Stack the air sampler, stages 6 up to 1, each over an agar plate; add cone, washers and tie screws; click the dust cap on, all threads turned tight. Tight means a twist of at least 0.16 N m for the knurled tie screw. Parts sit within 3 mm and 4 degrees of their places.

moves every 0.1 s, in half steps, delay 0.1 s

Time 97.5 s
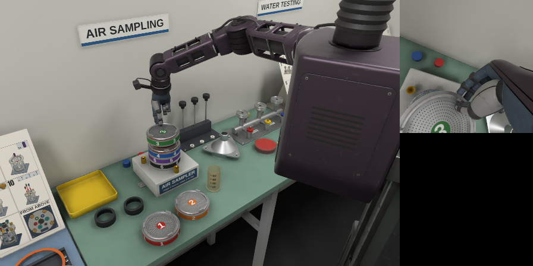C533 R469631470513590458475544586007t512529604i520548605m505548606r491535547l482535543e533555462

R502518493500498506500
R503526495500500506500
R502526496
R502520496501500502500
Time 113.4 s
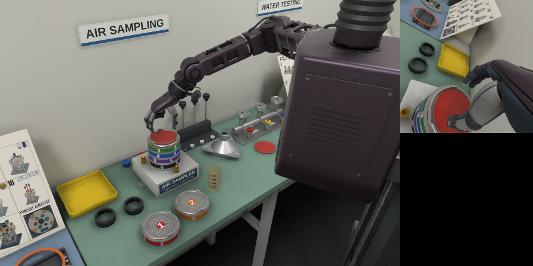C533 R474625451501600499403501475054t513507604i520574605m505575605r492534556l482533550e557556471

R524546393506508474500i500488500m500488500
R524552390506508474500t500503500i500495500m500492500
R522552402506508476500t500502500i500494500m500495500
R519552418506506479500i500498500m500499500
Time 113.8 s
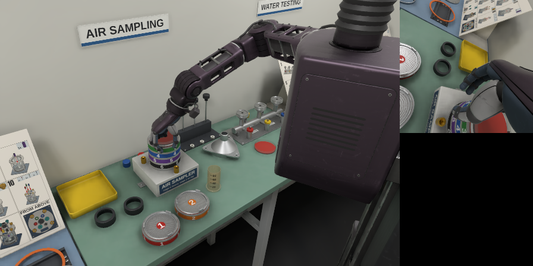C533 R479632433517598503404518480026t513521604i520560606m505560605r492534556l482533550e548560468

R516556436504506480500t500506499i500495499m500497499r500500498l500500499
R512560450503506482500t500501500i500498500m500498500r500500499l500501500e453532469
R507570462503506482500t500505499i500496499m500496499l500500499
R505576475503506482500t500498500i500501500m500499500r500500501l500500501
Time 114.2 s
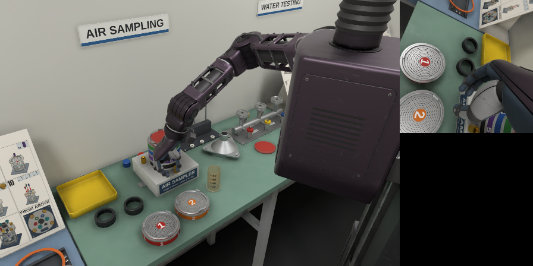C533 R483644419531595505406531484020t513524604i520556605m505557605r492534555l482533550e537567462

R503576485504504483500i500501500
R501568492502504487500m500501501
R499548496501502492500
R499524498
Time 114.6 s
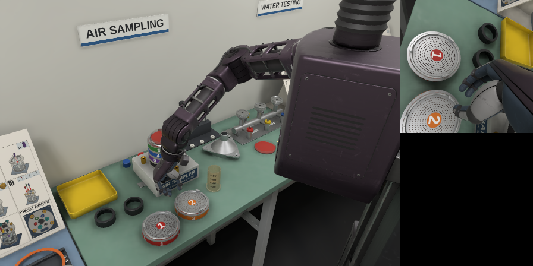C533 R484658416542591505410542488021t513523604i520556605m505556605r492534556l482533550e530575456

hold
R502498499501500502500
hold
hold
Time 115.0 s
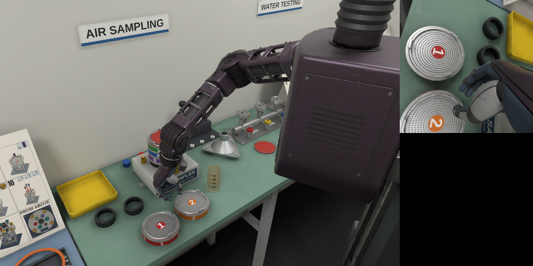C533 R484661416543590505411544488021t513522604i520556605m505557606r492534556l482533551e530577454

R502522499500502500500
R503542500
R504550499
R502538499
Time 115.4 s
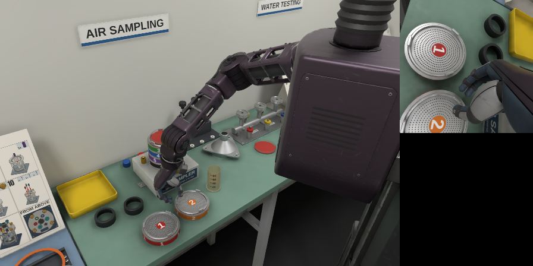C533 R484665416543590505411544489021t513522604i520556605m505557606r492534556l482533551e530579453

R500524497e495510491
hold
hold
Rt500504500i500496500m500494499
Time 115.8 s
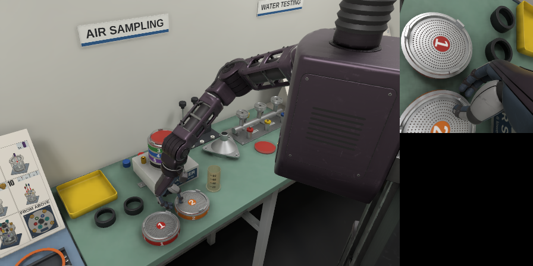C533 R484671416543590505411544489021t513522604i520556605m505557606r492534556l482533551e529582451

hold
Ri500495500m500495500
Rt500503500i500495500m500496500
Rt500503500i500495500m500496500
